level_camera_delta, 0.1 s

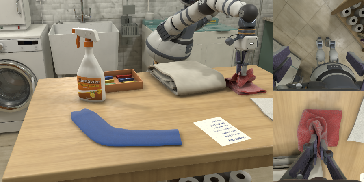R 433 371 1094, 2 100 -8, 22 -8 -97, 5. L 553 234 1684, 0 100 0, -56 0 -83, 120. Camera 1296, 0 39 92, 100 0 0

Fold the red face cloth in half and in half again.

R501504494499500499496 L500500500500500500500
